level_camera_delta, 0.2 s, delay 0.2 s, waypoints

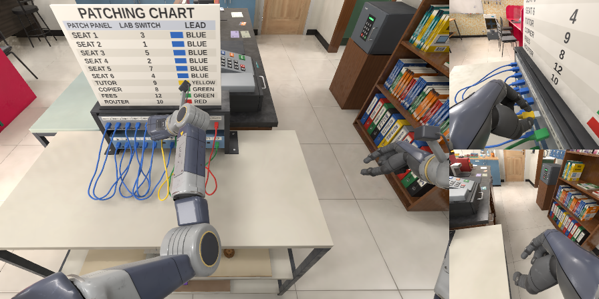R 366 432 345, -45 85 28, 53 0 85, 15, tips 15 26 124, 15 68 126, 6 43 74, -10 40 66, -21 39 60. L -206 496 567, -6 78 62, 100 6 2, 2, tips 16 -35 124, 21 -58 127, 7 -46 63, -10 -43 56, -22 -42 50. Base. Head 0 47. Camera 1493, 0 73 68, 100 0 0

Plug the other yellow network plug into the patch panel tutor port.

R500499501500500500501t500501500i500499500m500500500r500500500l500500499 L502501502500500500498t503479492i499524489m500501500r500500500l501500500 B500500500 E499500
